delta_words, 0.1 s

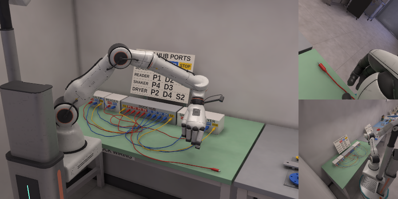R 224 749 1383, -1 100 -1, -23 -1 -97, 8, tips 25 45 155, 25 88 157, 9 62 105, -14 57 94, -30 55 85. Base. Camera 831, 0 35 94, 100 1 0

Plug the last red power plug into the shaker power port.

R right 26 down 12 near 40 cw 8 tipright 1t500500500i500500500m500500500r500500500l500500500 B500500500
